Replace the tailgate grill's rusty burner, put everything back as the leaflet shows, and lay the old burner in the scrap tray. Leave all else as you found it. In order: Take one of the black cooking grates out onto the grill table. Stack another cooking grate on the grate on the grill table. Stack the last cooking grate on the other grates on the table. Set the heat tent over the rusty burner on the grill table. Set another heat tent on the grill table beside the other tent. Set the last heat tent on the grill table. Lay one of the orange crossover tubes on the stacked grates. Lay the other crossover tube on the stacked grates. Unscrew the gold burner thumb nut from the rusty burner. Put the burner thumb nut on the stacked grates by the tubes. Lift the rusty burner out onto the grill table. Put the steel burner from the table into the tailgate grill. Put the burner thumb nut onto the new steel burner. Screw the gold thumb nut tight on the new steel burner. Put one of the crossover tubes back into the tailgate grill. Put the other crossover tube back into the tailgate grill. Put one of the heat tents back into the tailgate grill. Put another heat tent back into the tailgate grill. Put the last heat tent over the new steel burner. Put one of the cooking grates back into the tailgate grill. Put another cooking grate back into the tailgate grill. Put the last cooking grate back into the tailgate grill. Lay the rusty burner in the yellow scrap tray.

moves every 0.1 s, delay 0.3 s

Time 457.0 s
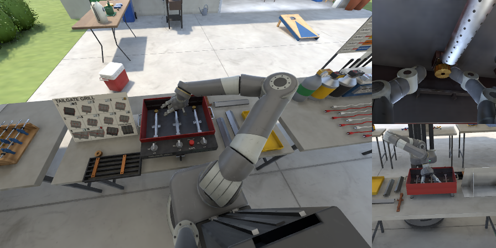C556 R484672404480590538406493467036t500474675i530599674m500534679r470606672e583578338 E485555

Rm500475493
Rm500473492
Rm500472491
R506501501m500471490
R500501502m500469490
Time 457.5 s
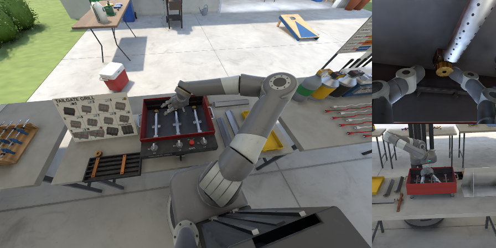C556 R484672405480590538406493467037t500473675i530599674m500533679r470606672e583578338 E485555

R493501503m500469489e493503508
R490501500m500471489
R490500494
R491499489m500485493
R492498487m500491495
